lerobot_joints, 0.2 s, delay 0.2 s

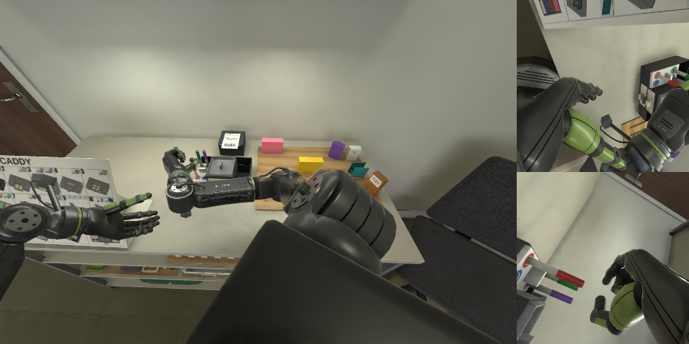R joints 28 38 -46 109 -35 -87 -2, 533 -352 178, 26 -95 -20, 97 25 4, 9, tips 18 29 106, 18 64 108, 6 44 74, -10 40 66, -22 39 59. L joints 63 10 -65 75 92 -72 110, 464 -144 182, -43 -88 -20, -28 -8 96, 96, tips 15 12 123, 21 -106 124, 4 -106 125, -13 -107 122, -28 -104 102. Torso joints 452. Base. Head -58 47. Camera 66 -69 620, 36 -58 -73, -85 -53 0
{"right_j1.pos": 28.5, "right_j2.pos": 38.0, "right_j3.pos": -45.7, "right_j4.pos": 109.4, "right_j5.pos": -34.9, "right_j6.pos": -87.3, "right_j7.pos": -1.9, "right_grip.pos": 10, "right_thumb_x.pos": 17.8, "right_thumb_y.pos": 29.4, "right_thumb_z.pos": 106.1, "right_index_x.pos": 17.8, "right_index_y.pos": 64.0, "right_index_z.pos": 108.2, "right_middle_x.pos": 6.5, "right_middle_y.pos": 43.6, "right_middle_z.pos": 73.8, "right_ring_x.pos": -9.8, "right_ring_y.pos": 39.9, "right_ring_z.pos": 66.3, "right_little_x.pos": -21.5, "right_little_y.pos": 39.2, "right_little_z.pos": 59.5, "left_j1.pos": 63.4, "left_j2.pos": 10.1, "left_j3.pos": -64.8, "left_j4.pos": 74.5, "left_j5.pos": 91.8, "left_j6.pos": -72.3, "left_j7.pos": 110.1, "left_grip.pos": 100, "left_thumb_x.pos": 15.0, "left_thumb_y.pos": 12.0, "left_thumb_z.pos": 123.1, "left_index_x.pos": 21.1, "left_index_y.pos": -105.7, "left_index_z.pos": 124.2, "left_middle_x.pos": 4.0, "left_middle_y.pos": -106.2, "left_middle_z.pos": 125.3, "left_ring_x.pos": -12.6, "left_ring_y.pos": -106.9, "left_ring_z.pos": 121.5, "left_little_x.pos": -28.2, "left_little_y.pos": -104.4, "left_little_z.pos": 102.2, "t1.pos": 451.9, "forward.pos": 0.0, "left.pos": 0.0, "turn_left.pos": 0.0, "pan.pos": -58.0, "tilt.pos": 47.0}

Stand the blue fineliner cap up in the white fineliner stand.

{"right_j1.pos": 21.6, "right_j2.pos": 41.0, "right_j3.pos": -40.3, "right_j4.pos": 112.3, "right_j5.pos": -41.3, "right_j6.pos": -87.1, "right_j7.pos": 13.9, "right_grip.pos": 13, "right_thumb_x.pos": 16.8, "right_thumb_y.pos": 27.4, "right_thumb_z.pos": 106.1, "right_index_x.pos": 16.8, "right_index_y.pos": 67.0, "right_index_z.pos": 107.2, "right_middle_x.pos": 6.5, "right_middle_y.pos": 43.9, "right_middle_z.pos": 73.5, "right_ring_x.pos": -9.8, "right_ring_y.pos": 40.0, "right_ring_z.pos": 65.6, "right_little_x.pos": -21.1, "right_little_y.pos": 39.0, "right_little_z.pos": 58.9, "left_j1.pos": 63.4, "left_j2.pos": 10.1, "left_j3.pos": -64.9, "left_j4.pos": 74.6, "left_j5.pos": 91.8, "left_j6.pos": -72.3, "left_j7.pos": 110.1, "left_grip.pos": 100, "left_thumb_x.pos": 15.0, "left_thumb_y.pos": 12.0, "left_thumb_z.pos": 123.1, "left_index_x.pos": 21.1, "left_index_y.pos": -105.6, "left_index_z.pos": 124.2, "left_middle_x.pos": 4.0, "left_middle_y.pos": -106.2, "left_middle_z.pos": 125.3, "left_ring_x.pos": -12.6, "left_ring_y.pos": -106.9, "left_ring_z.pos": 121.5, "left_little_x.pos": -28.1, "left_little_y.pos": -104.4, "left_little_z.pos": 102.2, "t1.pos": 451.9, "forward.pos": 0.1, "left.pos": 0.0, "turn_left.pos": 0.0, "pan.pos": -58.0, "tilt.pos": 47.0}
